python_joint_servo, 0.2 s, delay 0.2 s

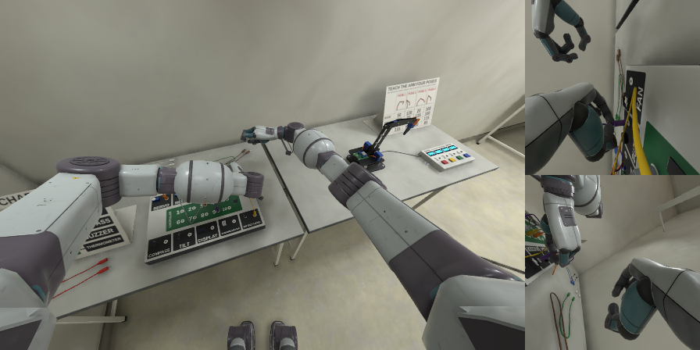R joints 67 10 -52 36 140 -70 -127, 842 86 152, 27 78 -57, -32 63 71, 5, tips 24 40 133, 27 77 136, 9 54 93. L joints 76 32 -103 102 7 -108 60, 647 200 78, 7 81 -59, -100 4 -8, 0, tips 22 -50 131, 29 -66 134, 9 -56 79. Torso joints 546. Base. Head 0 51. Camera 134 0 740, 63 0 -78, 0 -100 0
right.servo_j([1.168, 0.180, -0.914, 0.625, 2.439, -1.223, -2.225])
right.gripper.move(0.005)
right.move_thumb(0.024, 0.040, 0.133)
right.move_index(0.027, 0.077, 0.136)
right.move_middle(0.009, 0.054, 0.093)
left.servo_j([1.323, 0.551, -1.800, 1.781, 0.118, -1.882, 1.050])
left.gripper.move(0.000)
left.move_thumb(0.022, -0.050, 0.131)
left.move_index(0.029, -0.066, 0.134)
left.move_middle(0.009, -0.056, 0.079)
torso.move(0.546)
base.move(0.000, 0.000, 0.000)
head.move(0.000, 0.888)

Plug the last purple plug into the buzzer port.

right.servo_j([1.170, 0.178, -0.914, 0.620, 2.439, -1.224, -2.226])
right.move_middle(0.009, 0.054, 0.092)
left.servo_j([1.313, 0.551, -1.805, 1.771, 0.113, -1.872, 1.051])
left.move_thumb(0.026, -0.064, 0.123)
left.move_index(0.031, -0.051, 0.125)
head.move(-0.001, 0.885)
